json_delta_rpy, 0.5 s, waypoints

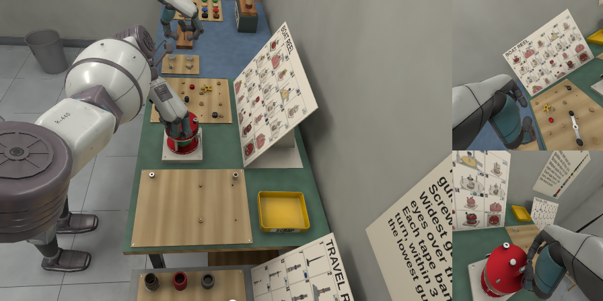R 585 -47 106, 0 0 -100, 61 -79 0, 3, tips 23 40 133, 28 74 134, 9 54 80. L 606 304 188, 0 0 -100, -100 0 0, 13, tips 24 -35 134, 26 -81 135, 9 -54 93. Base. Camera 643 -603 728, 11 62 -78, 99 -7 8

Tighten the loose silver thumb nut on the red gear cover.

{"right": {"position": {"x": 1.1, "y": 0.9, "z": 0.0}, "rotation": {"roll": -0.1, "pitch": 0.1, "yaw": 0.0}, "grip": 0.06, "thumb": {"thumb_x": 1.0, "thumb_y": -1.9, "thumb_z": 0.0}, "index": {"index_x": -0.9, "index_y": 4.6, "index_z": 1.0}, "middle": {"middle_x": 0.0, "middle_y": 0.0, "middle_z": 7.0}}, "left": {"position": {"x": 0.2, "y": 0.4, "z": -0.2}, "thumb": {"thumb_x": -0.2, "thumb_y": 0.7, "thumb_z": -0.2}, "index": {"index_x": -0.5, "index_y": -0.6, "index_z": -0.2}, "middle": {"middle_x": 0.0, "middle_y": 0.0, "middle_z": -0.7}}, "base": {"forward": 0.0, "left": -0.1, "turn_left": 0.0}}
